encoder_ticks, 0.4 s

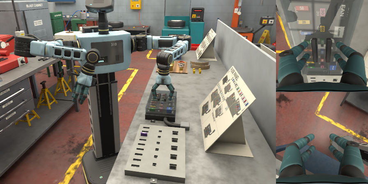R joints 115 48 -110 124 -84 104 78, 373 -239 1019, -3 -42 -91, -99 11 -2, 37, tips 19 -27 131, 19 27 131, -19 27 131, -19 -27 131. L joints 93 64 -98 123 -91 85 114, 399 223 950, -1 -1 -100, 58 82 -1, 70, tips 19 43 131, 19 -43 131, -19 -43 131, -19 43 131. Torso joints 704. Base. Camera 1374 -356 1473, -84 37 -40, 40 91 -1
3351,2598,792,3464,1097,3233,2938,37,19,-27,131,19,27,131,-19,27,131,-19,-27,131,3108,2772,938,3443,1013,3016,3342,70,19,43,131,19,-43,131,-19,-43,131,-19,43,131,704,0,0,2048

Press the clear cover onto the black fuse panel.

3351,2598,792,3464,1097,3234,2939,37,19,-26,131,19,27,131,-19,27,131,-19,-27,131,3149,2781,977,3451,1068,3071,3341,70,19,43,131,19,-44,131,-19,-44,131,-19,43,131,704,0,0,2048
